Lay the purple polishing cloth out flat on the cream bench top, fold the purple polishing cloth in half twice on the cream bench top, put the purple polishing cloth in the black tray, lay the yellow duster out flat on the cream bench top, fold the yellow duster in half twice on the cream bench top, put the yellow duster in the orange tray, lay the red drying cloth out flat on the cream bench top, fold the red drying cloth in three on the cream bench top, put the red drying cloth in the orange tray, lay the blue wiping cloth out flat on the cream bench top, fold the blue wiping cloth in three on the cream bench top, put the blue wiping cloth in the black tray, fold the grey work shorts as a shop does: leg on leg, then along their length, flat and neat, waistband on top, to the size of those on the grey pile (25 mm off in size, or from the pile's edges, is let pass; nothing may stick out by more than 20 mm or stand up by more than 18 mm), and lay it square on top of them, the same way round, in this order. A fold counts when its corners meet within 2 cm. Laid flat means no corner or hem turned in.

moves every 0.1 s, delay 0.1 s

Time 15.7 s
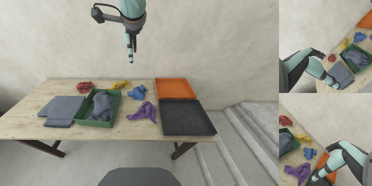C544 R493535339500600499499501600081t513490603i518589604m503589605e561490284 L395516312500600500500500400080t513510603i518411604m503410605e373519235 E500540

R501503501499500501500
R497506498498500504500
R491512494495501508500e502505505
R485518490492502514500e504508507
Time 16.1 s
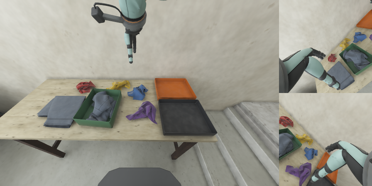C544 R492536339497600498499502600081t513490603i518589604m503589605e562491285 L395516312500600500500500400080t513510603i518411604m503410605e373519235 E500540

R479522486487503520500e507512511
R473523482482505526500e509516514
R469522477477508531500e512520516
R466519473471512536500e515526519
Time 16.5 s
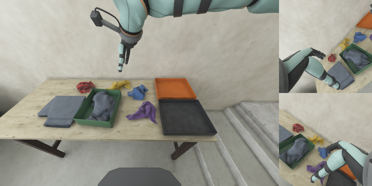C544 R481544333469593480501521598081t513490603i518589604m503590605e564496290 L395516312500600500500500400080t513510603i518411604m503410605e373519236 E500540

R465510471463516539500e517530519
R468499472456521541500e519533518
R474490478448526543500e521538518
R483481489440529543500
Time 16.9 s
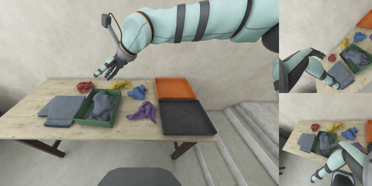C544 R464547320420542457497569572081t513490603i518589604m503590605e570508297 L395516312500600500500500400080t513510603i518411604m503410605e373519235 E500540

R495477503433531541500
R507481517427532540500
R520490530423533539500
R533505539420533538500
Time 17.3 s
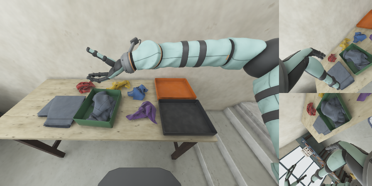C544 R459535323409459505459591492081t513490603i518589604m503590605e580526303 L395516312500600500500500400080t513510603i518411604m503410605e373519235 E500540

R544523542419532537500
R551540538420532536500e525549494
R555555528424533535500e524544490
R556566515429534532500
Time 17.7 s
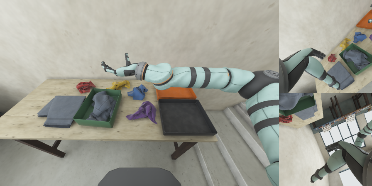C544 R479544343456485588410510457081t513490603i518589604m503590605e591547303 L395516312500600500500500400080t513510603i518411604m503410605e373519235 E500540

R555570501435535529500e521540483
R553570489441535525500
R550566478447534520500
R546560470454533516500
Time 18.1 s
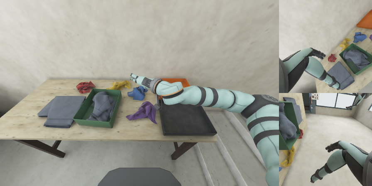C544 R504577345491565576415456528081t513490603i518589604m503590605e601565295 L395516312500600500500500400080t513510603i518411604m503410605e373519235 E500540

R541551467461531511500e514523482
R536543466468528507500e511520483
R531535467474524504500e509517485
R525527471479520502500e508512487
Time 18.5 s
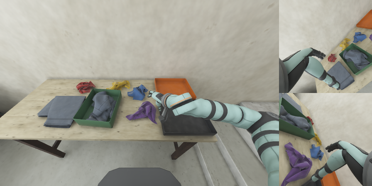C544 R522601330499596527449477582081t513490603i518589604m503590605e607576286 L395516312500600500500500400080t513510603i518411604m503410605e373519236 E500540

R520521476484515501500e506509489
R515514482489511500500
R509509488493507500500e502504496
R504505495
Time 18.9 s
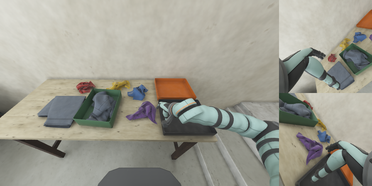C544 R531609319500600503470498595081t513490603i518589604m503590605e611580281 L395516312500600500500500400080t513510603i518411604m503410605e373519236 E500540

R501503499499501499500
hold
hold
hold
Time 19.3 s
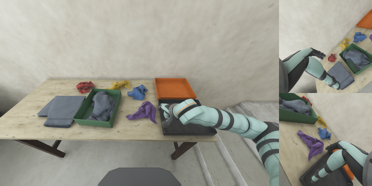C544 R532610318501600500473501596081t513490603i518589604m503590605e610580281 L395516312500600500500500400080t513510603i518411604m503410605e373519236 E500540

hold
R501502499
R501503498
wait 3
L500503499
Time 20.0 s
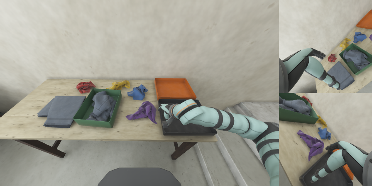C544 R532610317501600500473501596081t513490603i518589604m503590605e611581281 L395516312500600500500500400080t513510603i518411604m503410605e373519236 E500540

L497508501500498500500
L492516504500496499500
L488526507499494499500
L487537511498493499500
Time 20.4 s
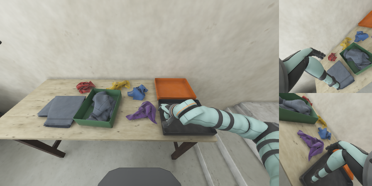C544 R532610317501600500473501596081t513490603i518589604m503590605e611581281 L392521314501600500504500400080t513510603i518411604m503410605e372521236 E500540

L490546515498494498500e490525506
L496554519499495498500e489533511
L508560523499497499500e492534516
L520565525498500499500e495534521
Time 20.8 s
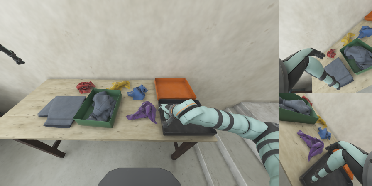C544 R532610317501600500473501596081t513490603i518589604m503590605e611581281 L389542322503600497513497401080t513510603i518411604m503410605e368531238 E500540

L534563526499504500500e498534528
L548560524500508500500e501532531
L558554519502512500500e506527533
L564547513503514501500e509523533
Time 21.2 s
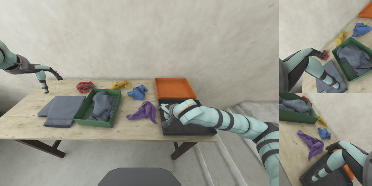C544 R532610317501600500473501596081t513490603i518589604m503590605e611581281 L406568333503600495505495400080t513510603i518411604m503410605e367545250 E500540

L565538507503514501500e511516532
L561530501503514500500e512511529
L551523497503513500500e511508524
L539517495502511500500e509504518
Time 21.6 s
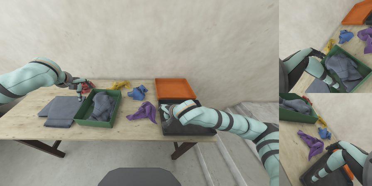C544 R532611317501600499473501596081t513490603i518589604m503590605e610581280 L433584336500600498484498401080t513510603i518411604m503410605e372553265 E500540

L525510495501507499500
L512505497501503499500
R500501499
hold
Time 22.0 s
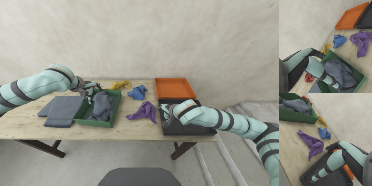C544 R532611317501600500473501596081t513490603i518589604m503590605e610581280 L442588335500600500475500403080t513510603i518411604m503410605e375555270 E500540

hold
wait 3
L500501498
hold
hold
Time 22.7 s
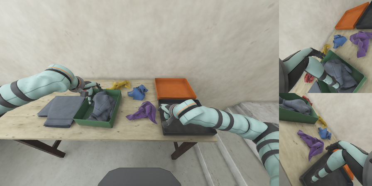C544 R532611317501600500473501596081t513490603i518589604m503590605e611581280 L442588335500600500475500403080t513510603i518411604m503410605e375555270 E500540

L505505496
L511509494
L518514493
L523517492
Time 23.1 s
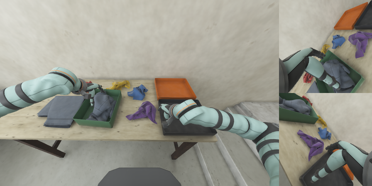C544 R532611317501600500473501596081t513490603i518589604m503590605e611581280 L446590333500600500475500403080t513510603i518411604m503410605e376557271 E500540

L526518491
L526518490
L525518490
L525518491500501500500
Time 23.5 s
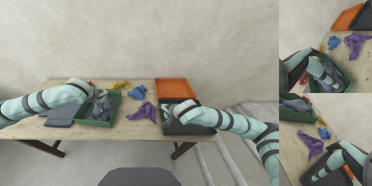C544 R532611317501600500473501596081t513490603i518589604m503590605e610581280 L457598329500600500475500403080t513510603i518411604m503410605e381563278 E500540

L525519490
L524519490
L519515492
L513510494
